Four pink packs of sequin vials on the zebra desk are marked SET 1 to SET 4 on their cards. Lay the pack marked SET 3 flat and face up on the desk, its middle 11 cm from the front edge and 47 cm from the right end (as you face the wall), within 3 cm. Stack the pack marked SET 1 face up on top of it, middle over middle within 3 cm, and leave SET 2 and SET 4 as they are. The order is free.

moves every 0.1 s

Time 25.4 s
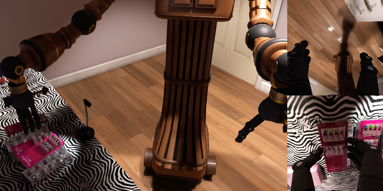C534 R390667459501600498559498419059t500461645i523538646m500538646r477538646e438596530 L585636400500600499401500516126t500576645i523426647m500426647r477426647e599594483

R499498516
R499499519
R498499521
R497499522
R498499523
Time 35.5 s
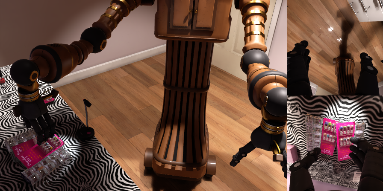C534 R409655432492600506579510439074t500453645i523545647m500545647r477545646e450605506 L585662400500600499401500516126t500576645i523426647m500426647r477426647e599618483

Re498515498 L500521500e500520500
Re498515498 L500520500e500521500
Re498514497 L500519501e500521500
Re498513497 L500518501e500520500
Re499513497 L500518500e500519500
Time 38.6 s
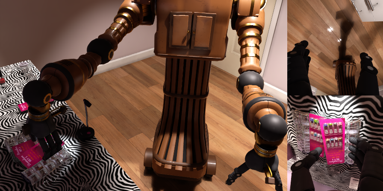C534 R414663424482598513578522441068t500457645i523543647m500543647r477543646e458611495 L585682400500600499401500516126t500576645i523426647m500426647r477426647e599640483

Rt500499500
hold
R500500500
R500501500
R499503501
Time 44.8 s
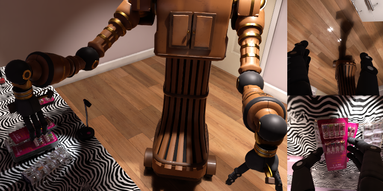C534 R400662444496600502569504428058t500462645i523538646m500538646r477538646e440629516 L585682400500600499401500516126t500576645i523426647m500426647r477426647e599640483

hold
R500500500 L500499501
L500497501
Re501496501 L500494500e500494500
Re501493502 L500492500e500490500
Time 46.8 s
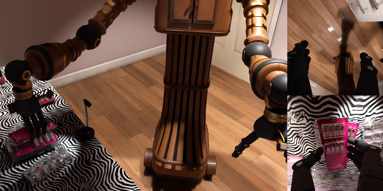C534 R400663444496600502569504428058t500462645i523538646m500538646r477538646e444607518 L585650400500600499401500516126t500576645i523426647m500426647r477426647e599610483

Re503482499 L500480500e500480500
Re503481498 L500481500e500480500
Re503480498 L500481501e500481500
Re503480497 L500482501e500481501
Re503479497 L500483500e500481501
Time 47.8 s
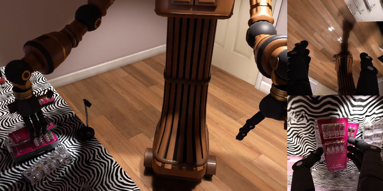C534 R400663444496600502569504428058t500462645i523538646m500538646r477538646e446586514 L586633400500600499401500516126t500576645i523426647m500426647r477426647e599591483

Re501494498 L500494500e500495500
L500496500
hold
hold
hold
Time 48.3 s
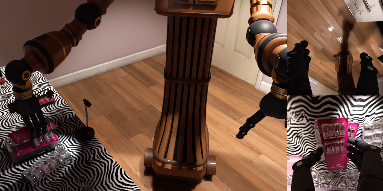C534 R400663444496600502569504428058t500462645i523538646m500538646r477538646e446584514 L585632400500600499401500516126t500576645i523426647m500426647r477426647e599590483

R499499504
R498499508499501499500
R498499512
R497498513499501499500
R497499515
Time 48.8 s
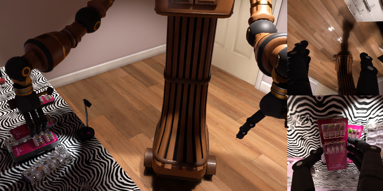C534 R398662449497600501568502427058t500462645i523538646m500538646r477538646e444590520 L585632400500600499401500516126t500576645i523426647m500426647r477426647e599590483

R496500517499501499500
R496501518499502499500
R496500520499502499500
R496500521499502498500
R495499522498502498500
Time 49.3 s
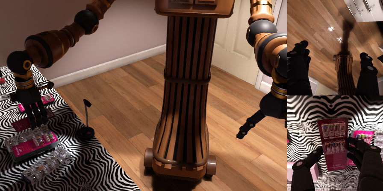C534 R396663460500600499566499425058t500462645i523538646m500538646r477538646e440597533 L585632400500600499401500516126t500576645i523426647m500426647r477426647e599590483

R495499523498502498500
R496500524499502498500
R495500525499502499500
R495500525498502499500
R495501526498502498500
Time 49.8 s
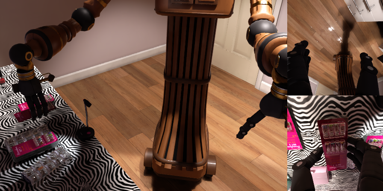C534 R393663473502600495563495422058t500462645i523538646m500538646r477538646e433599550 L585632400500600499401500516126t500576645i523426647m500426647r477426647e599590483

R495502526
R495502526499501498500
R496502526499502498500
R496502526499502499500
R496503526499501499500
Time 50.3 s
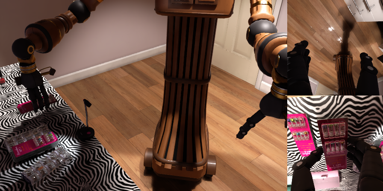C534 R391664486504600494560493421058t500462645i523538646m500538646r477538646e426596567 L585632400500600499401500516126t500576645i523426647m500426647r477426647e599590483

R495503525499501499500
R494503523499502499500
R494504522
R494504521499501498500
R493504520
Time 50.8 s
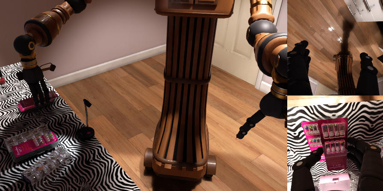C534 R387667500506599491558490419058t500462645i523538646m500538646r477538646e421589579 L585632400500600499401500516126t500576645i523426647m500426647r477426647e599590483

R493504519
R493504516
R493504515
R493504514
R493503512
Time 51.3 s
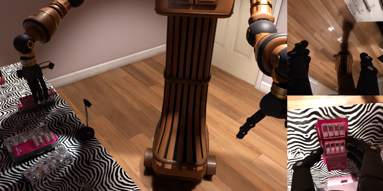C534 R383669509506599491558490419058t500462645i523538646m500538646r477538646e418584585 L585632400500600499401500516126t500576645i523426647m500426647r477426647e599590483

R495503510
R496503509
hold
hold
hold
R500500501
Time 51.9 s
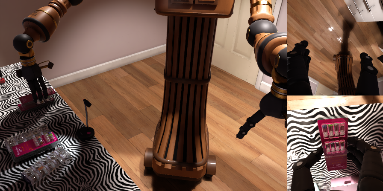C534 R381670511506599491558489419058t500462645i523538646m500538646r477538646e417583586 L585632400500600499401500516126t500576645i523426647m500426647r477426647e599590483

R500502501
hold
R501502500
R501502500
R500503500
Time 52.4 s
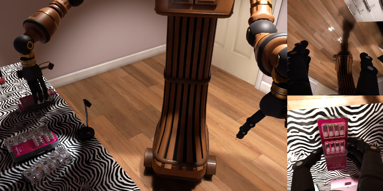C534 R381672511506599492558490419058t500462645i523538646m500538646r477538646e418584586 L585632400500600499401500516126t500576645i523426647m500426647r477426647e599590483

R500503500
R501502500
R501502500
hold
hold
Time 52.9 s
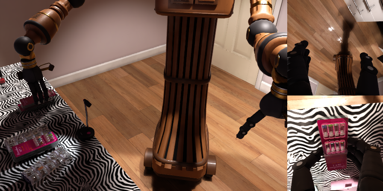C534 R382673511506599492558490419058t500462645i523538646m500538646r477538646e419585586 L585632400500600499401500516126t500576645i523426647m500426647r477426647e599590483

hold
R500501501
hold
R500501501
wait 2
Rt500506499i500497500m500497500r500497500
Rt500499500i500499500m500499500r500499500
Rt500498500i500502500m500502500r500502500
Rt500497500i500503500m500503500r500503500
Rt500497500i500504500m500504500r500504500
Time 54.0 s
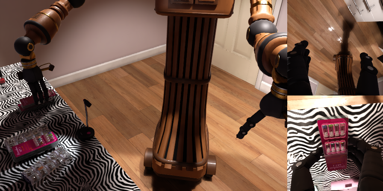C534 R382673512506599492558490419063t500460644i523540647m500541646r477541646e419585586 L586632400500600499401500516126t500576645i523426647m500426647r477426647e599590483

Rt500491500i500508500m500508500r500508500
Rt500490500i500508500m500508500r500508500
hold
hold
hold
hold
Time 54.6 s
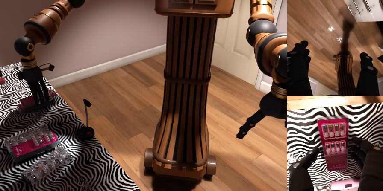C534 R382674512506599492558490419081t500450644i523549647m500549646r477549646e419585586 L585632400500600499401500516126t500576645i523426647m500426647r477426647e599590483

hold
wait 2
R500493500t500497500i500503500m500503500r500503500
R500486500
R500480500t500494500i500506500m500506500r500506500
R500478501t500497500i500503500m500503500r500503500
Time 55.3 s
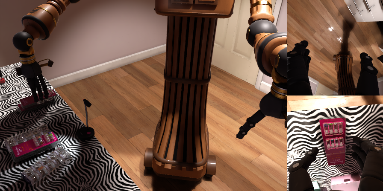C534 R381667512506599491558490419088t500446645i523553647m500553647r477553647e416580587 L585632400500600499401500516126t500576645i523426647m500426647r477426647e599590483

R501477500501500501500t500491500i500509500m500508500r500508500
R505477499502499501500t500497500i500502500m500502500r500502500
R513477496502498501500t500490500i500509500m500509500r500509500
R520478494503498502500t500497500i500501500m500502500r500502500
R525482494503498502500t500491500i500509500m500510500r500509500
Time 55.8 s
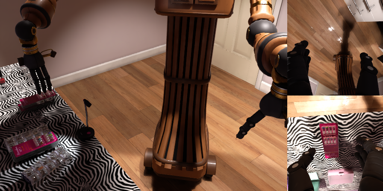C534 R387656510503600495560494420103t500439645i523560647m500560647r477560647e410566589 L585632400500600499401500516126t500576645i523426647m500426647r477426647e599590483

R526485493503498501500t500494501i500501500m500501500r500501500
R525488494502498501500t500490500i500510500m500509500r500509500
R524490495501498501500t500496501i500502500m500501500r500502500
R523492495501498500500t500492500i500510500m500510500r500510500
R522493495501499500500t500498500i500502500m500502500r500502500
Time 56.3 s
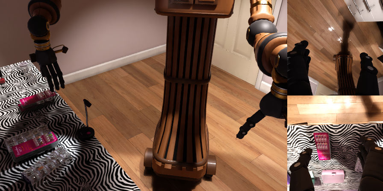C534 R402649507501600499563499423124t500428645i523570647m500570647r477570647e409563589 L585632400500600499401500516126t500576645i523426647m500426647r477426647e599590483

R519496496501499500500t500494500i500506500m500507500r500506500
R515498497
R508499498
Rr500501500
hold
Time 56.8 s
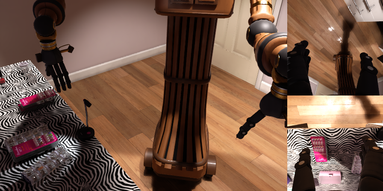C534 R407648506500600499564499423126t500424645i523574647m500575647r477574647e410567589 L585632400500600499401500516126t500576645i523426647m500426647r477426647e599590483

Rt500501500m500499500
hold
hold
hold
hold
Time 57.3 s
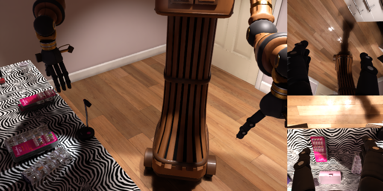C534 R407648506500600499564499423126t500425645i523574647m500574647r477574647e410567589 L585632400500600499401500516126t500576645i523426647m500426647r477426647e599590483

hold
hold
hold
hold
hold
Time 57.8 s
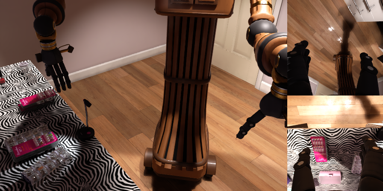C534 R407648506501600499564499423126t500425645i523574647m500574647r477574647e410567589 L585632400500600499401500516126t500576645i523426647m500426647r477426647e599590483

done
